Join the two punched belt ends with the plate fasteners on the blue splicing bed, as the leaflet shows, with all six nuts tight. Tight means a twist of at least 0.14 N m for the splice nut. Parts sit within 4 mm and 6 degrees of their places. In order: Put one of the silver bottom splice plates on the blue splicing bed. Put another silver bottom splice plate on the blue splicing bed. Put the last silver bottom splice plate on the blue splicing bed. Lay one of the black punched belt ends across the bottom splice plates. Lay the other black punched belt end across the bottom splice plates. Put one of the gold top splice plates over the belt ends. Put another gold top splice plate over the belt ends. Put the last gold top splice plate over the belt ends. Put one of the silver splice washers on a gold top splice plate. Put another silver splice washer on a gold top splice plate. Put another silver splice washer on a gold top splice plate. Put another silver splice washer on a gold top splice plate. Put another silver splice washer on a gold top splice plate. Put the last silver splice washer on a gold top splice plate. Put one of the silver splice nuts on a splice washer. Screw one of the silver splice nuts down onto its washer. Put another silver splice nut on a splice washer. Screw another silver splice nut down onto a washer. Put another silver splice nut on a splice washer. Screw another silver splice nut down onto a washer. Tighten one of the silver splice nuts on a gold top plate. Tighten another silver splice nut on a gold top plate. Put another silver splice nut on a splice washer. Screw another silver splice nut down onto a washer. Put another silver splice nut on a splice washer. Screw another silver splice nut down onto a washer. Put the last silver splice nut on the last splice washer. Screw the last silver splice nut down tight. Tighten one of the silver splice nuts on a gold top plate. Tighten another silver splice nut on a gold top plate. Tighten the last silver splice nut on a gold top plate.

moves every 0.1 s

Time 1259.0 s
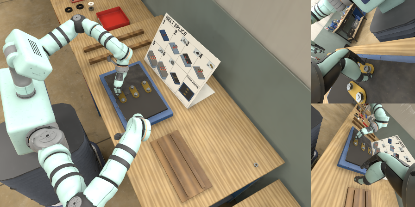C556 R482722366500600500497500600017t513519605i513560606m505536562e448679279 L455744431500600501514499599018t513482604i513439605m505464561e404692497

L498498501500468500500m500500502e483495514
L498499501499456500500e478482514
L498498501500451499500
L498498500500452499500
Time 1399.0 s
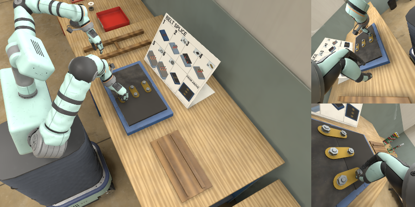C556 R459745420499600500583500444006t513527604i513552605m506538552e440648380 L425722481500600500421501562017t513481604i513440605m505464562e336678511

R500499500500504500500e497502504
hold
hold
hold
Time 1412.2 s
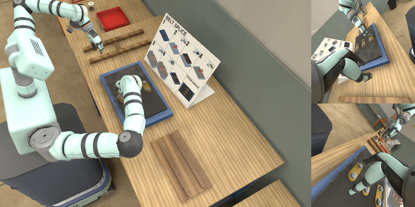C556 R460736419500600500448500585081t512489603i517588605m503590605e478681329 L425722481500600500421501562017t513481604i513439605m505464562e336677511

hold
hold
Rt499507501i501502499m500491501
R500498499t498516503i501493502m500490501
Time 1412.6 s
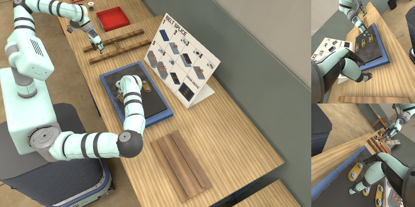C556 R460736420500600500448500585081t512493604i518588605m503586606e478681329 L425722481500600500421501562017t513481604i513439605m505464562e336677511

Rt498519503i501491503m500490501
Rt500518501m500490500
Rt501513500m500490500
Rt501510499i500497500m500491499
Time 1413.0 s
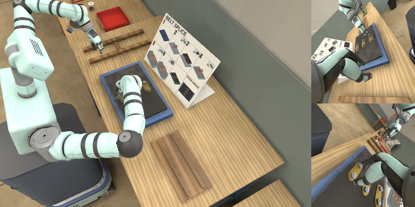C556 R460736420500600500448500585051t512513606i519579607m503573606e478681329 L425722481500600500421501562017t513481604i513439605m505464562e336677511

Rt501508499m500492500
Rt501507499i500496501m500493500
Ri500494500m500493500
Ri500495500m500493499
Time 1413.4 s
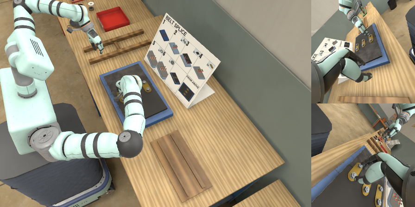C556 R460736420500600500448500585036t513520605i518572608m503564606e478681329 L425722481500600500421501562017t513481604i513439605m505464562e336677511

Ri500499500m500493499
Ri500497500
R499499499500499500500m500497500
R498502498501497500500i500498500
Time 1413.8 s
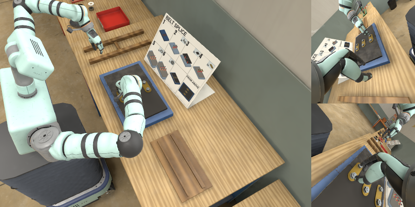C556 R460736420500600500447499585030t513521605i518569608m503558605e478681329 L425722481500600500421501562017t513481604i513439605m505464562e336677511

R498506497501495500500i500498500
R498509496501493501500
R497509496502492501500
R498510497502494501500
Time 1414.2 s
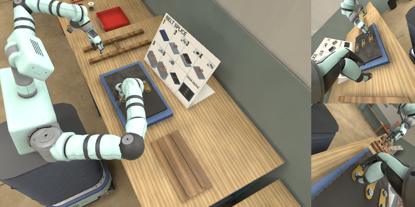C556 R459741418498600503438497579029t513521605i518568608m503558605e479685329 L425722481500600500421501562017t513481604i513439605m505464562e336677511

R499510498501496500500
R499507498500498500500
R498504499
R499501499
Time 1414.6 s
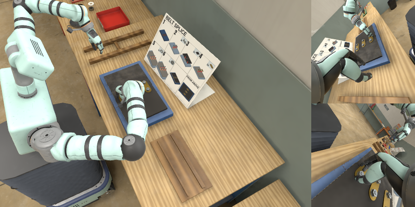C556 R459744418498600503436496577029t513521605i518568608m503558605e480688329 L425722481500600500421501562017t513481604i513439605m505464562e336677511

hold
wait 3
R500498500i500497499
R500498501
R500498501i500497499
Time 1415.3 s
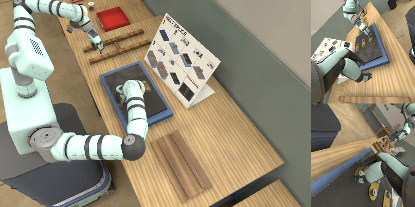C556 R459744419498600503436497577028t513521605i518565607m503558605e480689330 L425722481500600500421501562017t513481604i513439605m505464562e336677511

R501498501i500496499
hold
hold
R499499499
Ri500499499
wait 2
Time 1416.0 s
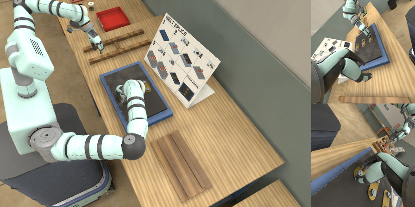C556 R459744419498600503436496577026t513521605i518561605m503558605e480689330 L425722481500600500421501562017t513481604i513439605m505464562e336677511

R499499498
hold
R499500498
R499500499
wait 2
Rt500506500m500494500
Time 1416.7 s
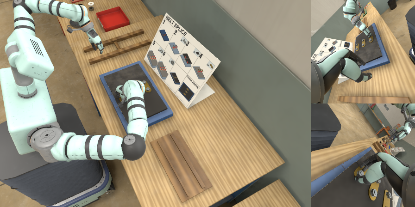C556 R459744419498600503437496577026t513521605i518561605m503558605e480689330 L425722481500600500421501562017t513481604i513439605m505464562e336677511

Rt500509500m500491500
hold
hold
Rt500504499m500493498
Rt500506498m500490497
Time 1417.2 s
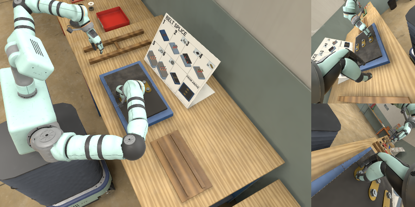C556 R459744419498600503436496577016t513528605i518561605m503551606e480689330 L425722481500600500421501562017t513481604i513439605m505464562e336677511

Rt500508497m501488496
Rt500510496m501486494
Rt500512496m501485493
Rt500515495m501485492
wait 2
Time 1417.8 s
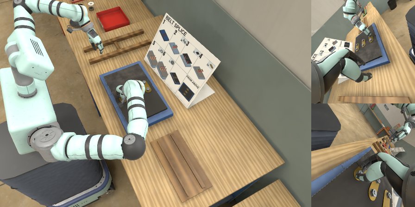C556 R459744419498600503436496577015t513528604i518561605m506551606e480689330 L425722481500600500421501562017t513481604i513439605m505464562e336677511

Rt499505500m497496498
Rt498508500m497493497
Rt497511499m498491496
Rt497514497m500488494
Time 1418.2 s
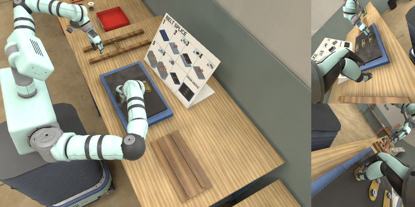C556 R459744419498600503436496577015t512528606i518561605m503551606e480689330 L425722481501600500421501562017t513481604i513439605m505464562e336677511

Rt498515495m501485493
Rt498511496
hold
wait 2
R500499499500502500500
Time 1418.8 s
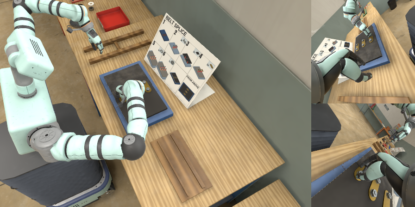C556 R459744419498600503437497577015t512528606i518561605m501550606e480689330 L425722481500600500421501562017t513481604i513439605m505464562e336677511

R500499499500503500500
R501499499500503500500
R500499499500504500500
R500499499500504499500
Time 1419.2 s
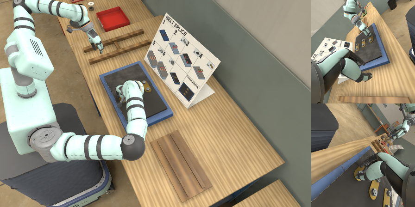C556 R459744419498600502441497581016t511528606i518561605m502550606e480688329 L425722481501600500421501562017t513481604i513439605m505464562e336677511

R500499498500504500500
R500499498500504500500
R500499499501503500500
R501499498501503500500
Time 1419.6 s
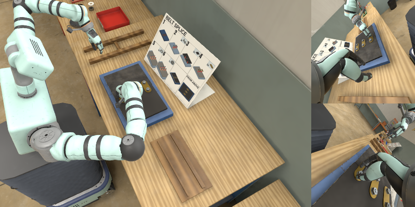C556 R459744419498600503445496583016t511528606i518561605m502551606e480687329 L425722481501600500421501562017t513481604i513439605m505464562e336677511

R501499498500504500500e499495500
R500499499500504500500
R500499499500504500500
R501499499500504500500
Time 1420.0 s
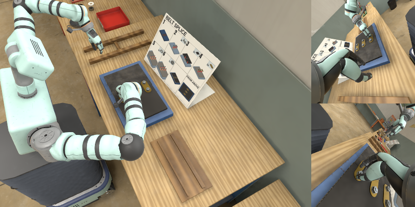C556 R459744419498600503449496586016t510527606i518561605m502551606e479685328 L425722481500600500421501562017t513481604i513439605m505464562e336678511

R501499499500504499500
R501499499500504499500
R501499499500503500500
R501499499500503500500
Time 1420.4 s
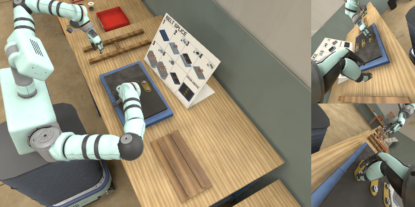C556 R459744419499600503453497588016t510527606i518561605m502551606e479684328 L425722481501600500421501562017t513481604i513439605m505464562e336678511

R501499499500504500500
R501499499500504500500
R501499499500504500500
hold
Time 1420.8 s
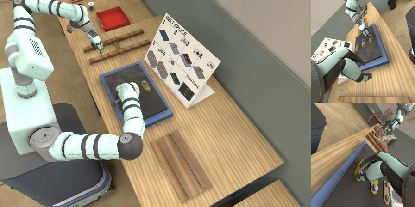C556 R459744419498600503458497591016t510527606i518561605m502551606e479683328 L425722481501600500421501562017t513481604i513439605m505464562e336678511

hold
hold
hold
hold
hold
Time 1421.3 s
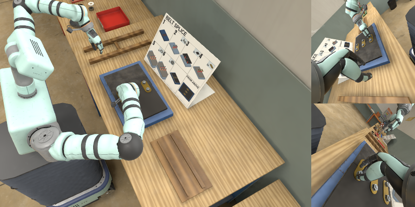C556 R459744419498600503458497591016t510527606i518561605m502551606e478683328 L425722481501600500421501562017t513481604i513439605m505464562e336678511

hold
hold
hold
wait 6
R500499499500502500500
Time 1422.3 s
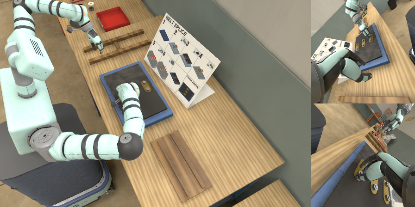C556 R459744419498600503458497591016t510527606i518561605m502551606e478683328 L425722481501600500421501562017t513481604i513439605m505464562e336678511

R500499499500503500500
R500499498500504500500
R500499498500504499500
R500499499500504500500
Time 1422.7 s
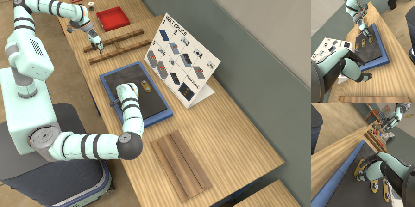C556 R459744419499600503463497593016t510527606i518561605m502551606e478681327 L425722481500600500421501562017t513481604i513439605m505464562e336678511

R501499499500504500500
R501499498500504500500
R500499498501503500500
hold
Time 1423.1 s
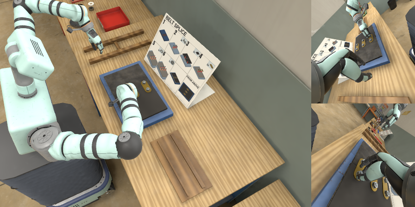C556 R459744419499600503467497594017t510527606i518561605m501551606e478680327 L425722481500600500421501562017t513481604i513439605m505464562e336678511

R500499498500501500500
hold
hold
hold
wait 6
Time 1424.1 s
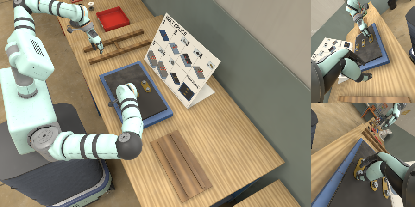C556 R459744419499600503468496595016t510527606i518561605m501551606e478680327 L425722481500600500421501562017t513481604i513439605m505464562e336678511

hold
hold
R498499499500501500500
R498499499500503500500
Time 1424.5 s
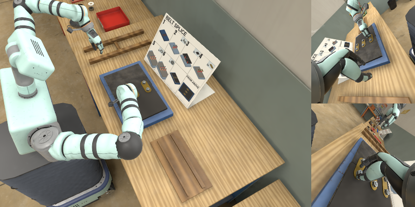C556 R459744419499600503470497595015t511528606i518561605m501549606e478680327 L425722481500600500421501562017t513481604i513439605m506464562e336678511

R498499499500504500500
R498499499500503500500
R498499499500503500500
R498499499500504500500
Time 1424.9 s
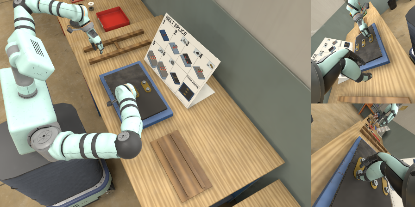C556 R459744419499600503475497597015t511528606i518561605m501549606e477678327 L425722481500600500421501562017t513481604i513439605m506464562e336678511

R498499499500503500500
R498499499500503500500
hold
hold
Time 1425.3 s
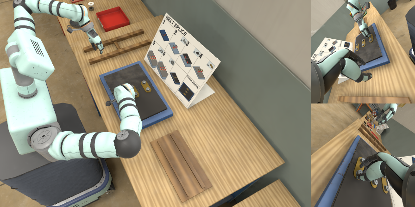C556 R459744419499600503478497598015t511528606i518561605m501549606e477677327 L425722481500600500421501562017t513481604i513439605m506464562e336678511

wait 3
Rt504487500m499509500
Rt507486499m500508499
Rt509486499m500508499
Rt502491499m500507499
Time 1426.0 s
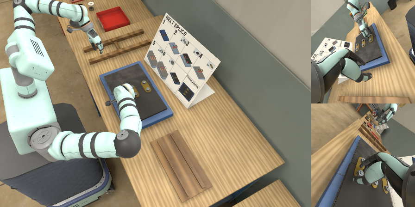C556 R459744419499600503478497598030t517516605i518561605m501556605e477677327 L425722481500600500421501562017t513481604i513439605m505464562e336678511

Rt497501499m501503500
Rt495505500m502500501
Rt496507500
hold
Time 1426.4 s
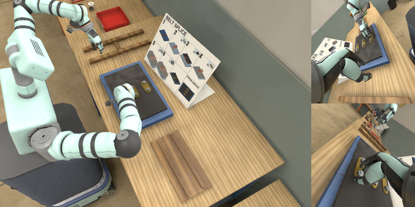C556 R459745419499600503478497598028t513519605i518561605m503558606e477677327 L425722481500600500421501562017t513481604i513439605m505464562e336678511

hold
hold
R499498499501494500500
R499498498501488500500
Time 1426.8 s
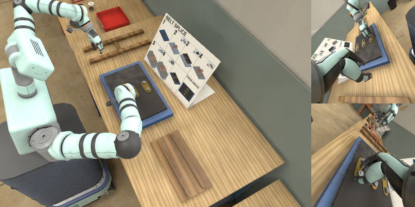C556 R459744419499600504472496596026t513520605i518561605m503558606e477678327 L425722481501600500421501562017t513481604i513439605m505464562e336678511

R499499498500486500500
R499499498500486500500
R499499498500486500500
R498499498500487500500
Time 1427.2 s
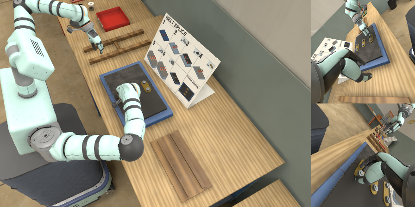C556 R459744419498600503452496588026t513520605i518561605m503558606e479684327 L425722481500600500421501562017t513481604i513439605m505464562e336678511

R498499499500492500500
R499500499
hold
hold
hold
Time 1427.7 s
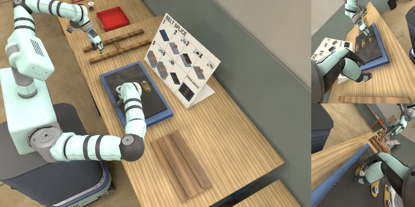C556 R459745419498600503448496586026t513520605i518561605m503558606e479686328 L425722481500600500421501562017t513481604i513439605m505464562e336678511

Rt500511500m500491500
hold
Rt500510500m500490500
Rt500506499m501490498
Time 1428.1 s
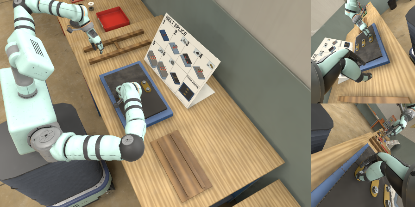C556 R458744419498600503448496586016t512528605i518561605m503552607e479686328 L425722481500600500421501562017t513481604i513439605m505464562e336678511

Rt500509498m501488496
Rt501513497m501488496
Rt501518494
Rt501520493
Rt500520493
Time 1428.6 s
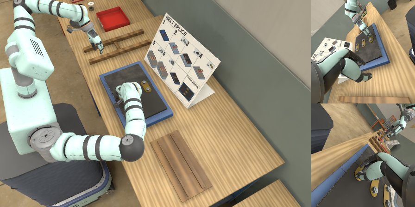C556 R459744419498600503448496586015t513529605i518561605m503552608e479686328 L425722481500600500421501562017t513481604i513439605m506464562e336678511

Rt500521492
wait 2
Rt501487499m500506500
Rt502486499m500509500
Rt504486499m500511500
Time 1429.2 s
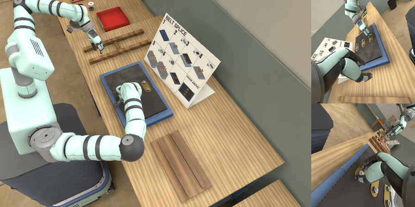C556 R459745419498600503448496586026t514520605i518561605m503557607e479686328 L425722481500600500421501562017t513481604i513439605m505464562e336678511

R499499499t501490500m500509501
Rt499499500m500502500
Rt497504500m500496499
Rm500493498
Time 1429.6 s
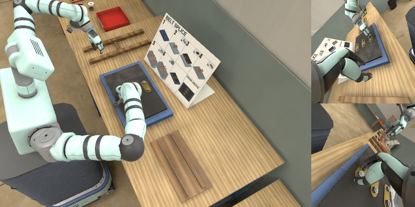C556 R458745419498600503448496586030t513517604i518561605m503560607e479686328 L425722481500600500421501562017t513481604i513439605m505464562e336678511

Rt499504500m500495498
Rm500498499
Rm500501499
Rt500501500
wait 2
R500498498501500500500
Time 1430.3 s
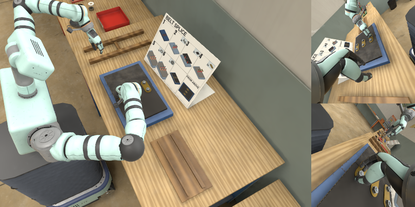C556 R458745419498600503448496586026t513521604i518561605m503557605e479686328 L425722481500600500421501562017t513481604i513440605m505464562e336678511

R500497498502500501500
R499498498502500501500e500501498
Re500499500
R499498499
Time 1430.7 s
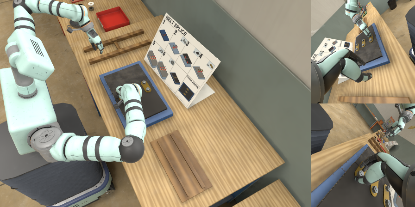C556 R459744418497600505448494585026t513521604i518561605m503557605e479686327 L425722481500600500421501562017t513481604i513440605m505464562e336678511

hold
hold
hold
Rt500509500m500492500
hold
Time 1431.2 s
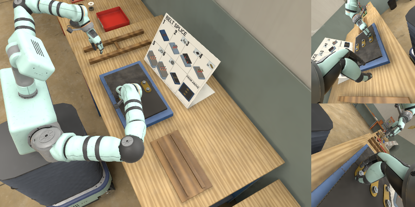C556 R459744418497600505448494586021t513524605i518561605m503554605e479686327 L425722481500600500421501562017t513481604i513440605m505464562e336678511

Rm500493500
Rm500492499
Rt499504500m500489498
Rt499506499m501488497
Rt499508498
Rt499510497
Rt499512496
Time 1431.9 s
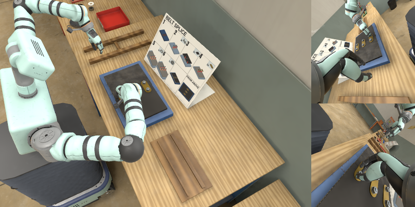C556 R458744419497600505448494585015t513528605i518561605m504551608e479686327 L425722481500600500421501562017t513481604i513440605m505464562e336678511

hold
hold
R500500498502500501500
R500500498504500502500
R500500498503500502500
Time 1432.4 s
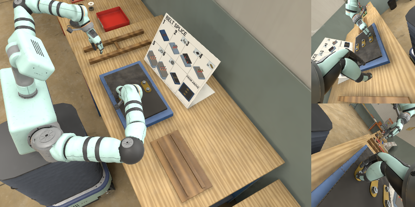C556 R459744419496600508448491585015t513529605i518561605m504552608e479687325 L425722481500600500421501562017t513481604i513440605m505463562e336678511

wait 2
Rt500504499m499496497
Rt500507499m499492496
Rt500510498
Rt500514497m500492496
Rt500516495
